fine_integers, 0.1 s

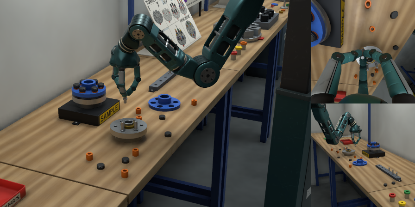R 384 288 128, 0 -1 -100, -100 9 0, 4, tips 0 -12 152, 8 5 152, -9 5 152. Base. Camera -645 1513 760, 55 -74 -39, -80 -60 1
38390,28823,12829,21175,-23129,81,419,0,-1156,15155,780,450,15209,-919,530,15216,0,0,0

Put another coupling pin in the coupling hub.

36760,33634,12019,22011,-22418,-16,0,0,-51,14559,-791,-475,14132,581,-470,14216,2,-1,4
